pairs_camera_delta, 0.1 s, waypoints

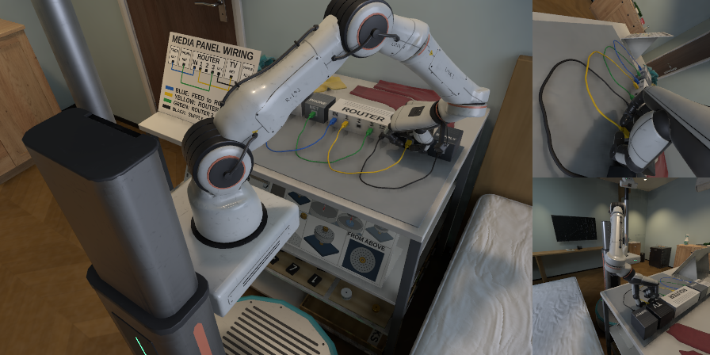R 433 -93 1244, 26 48 84, -81 -36 46, 6, tips 26 47 154, 25 86 157, 10 63 91, -14 60 81, -31 58 73. Base. Camera 797, -8 -76 -65

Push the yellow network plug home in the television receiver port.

position x=-1 y=+3 z=+1 rotation rx=+0.1 ry=-0.2 rz=-0.1 grip=-1 thumb thumb_x=-1 thumb_y=+0 thumb_z=+0 index index_x=+0 index_y=+1 index_z=+0 middle middle_x=+0 middle_y=+0 middle_z=+6 ring ring_x=+0 ring_y=-3 ring_z=+4 little little_x=+0 little_y=-1 little_z=+3 | base forward=+0 left=+0 turn_left=+0.0
